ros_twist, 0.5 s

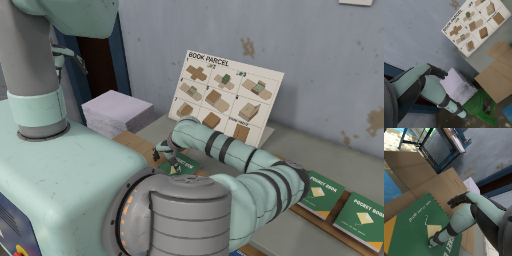R 383 75 845, 9 -1 -100, 4 100 0, 81, tips 13 -9 103, 18 86 105, 4 85 105. L 327 399 1102, 0 0 -100, -100 0 0, 81, tips 13 10 103, 18 -89 104, 3 -89 105. Base. Camera -86 -346 1433, 68 46 -58, 56 -83 0

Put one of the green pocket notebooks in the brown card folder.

right_twist: {linear: {x: -0.001, y: -0.047, z: 0.019}, angular: {x: 0.05, y: 0.00, z: -0.08}}
right_gripper: {position: 0.081}
right_thumb: {thumb_x: -0.005, thumb_y: -0.027, thumb_z: -0.016}
right_index: {index_x: 0.000, index_y: 0.028, index_z: -0.018}
right_middle: {middle_x: 0.000, middle_y: 0.028, middle_z: -0.019}
left_twist: {linear: {x: 0.000, y: -0.001, z: -0.001}, angular: {x: 0.00, y: 0.00, z: 0.00}}
left_gripper: {position: 0.081}
left_thumb: {thumb_x: 0.000, thumb_y: 0.000, thumb_z: 0.000}
left_index: {index_x: 0.000, index_y: 0.000, index_z: 0.000}
left_middle: {middle_x: 0.000, middle_y: 0.000, middle_z: 0.000}
cmd_vel: {linear: {x: 0.000, y: 0.000}, angular: {z: 0.000}}
